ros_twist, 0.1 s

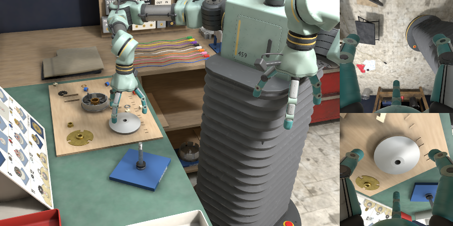R 414 -316 857, 11 4 -99, 10 99 5, 134, tips 0 -75 147, 64 37 147, -65 38 147. L 401 272 1133, 0 0 -100, 0 -100 0, 142, tips 0 82 147, 71 -41 147, -71 -41 147. Base. Camera 1159 589 1601, -62 -57 -54, -68 73 2

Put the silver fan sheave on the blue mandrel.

right_twist: {linear: {x: -0.012, y: -0.008, z: -0.016}, angular: {x: 0.03, y: -0.03, z: 0.23}}
right_gripper: {position: 0.134}
right_thumb: {thumb_x: 0.000, thumb_y: 0.000, thumb_z: 0.000}
right_index: {index_x: 0.000, index_y: 0.000, index_z: 0.000}
right_middle: {middle_x: 0.000, middle_y: 0.000, middle_z: 0.000}
left_twist: {linear: {x: 0.000, y: 0.000, z: 0.000}, angular: {x: 0.00, y: 0.00, z: 0.00}}
left_gripper: {position: 0.142}
left_thumb: {thumb_x: 0.000, thumb_y: 0.000, thumb_z: 0.000}
left_index: {index_x: 0.000, index_y: 0.000, index_z: 0.000}
left_middle: {middle_x: 0.000, middle_y: 0.000, middle_z: 0.000}
cmd_vel: {linear: {x: 0.000, y: 0.000}, angular: {z: 0.00}}
